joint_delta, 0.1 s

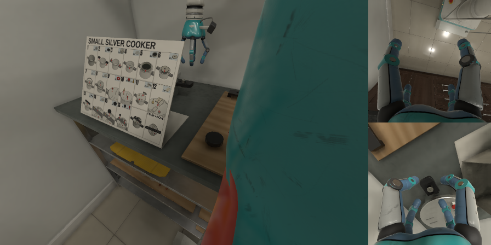R joints 43 102 -56 99 101 -74 -12, 366 -568 186, 0 0 -100, 93 37 0, 60, tips 0 -37 123, 37 0 124, 0 37 123, -37 0 123. L joints 62 81 -70 139 -98 79 -48, 302 298 155, 0 0 -100, -50 -87 0, 126, tips 0 73 123, 73 0 123, 0 -73 123, -73 0 123. Torso joints 508. Base. Head -60 38. Camera 121 -75 295, 39 -68 -62, -87 -50 0

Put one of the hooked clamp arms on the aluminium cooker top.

R499500500501500501500501t500500500i500500500m500500500r500500500 L499500500500499500500500 B444500500 E501500
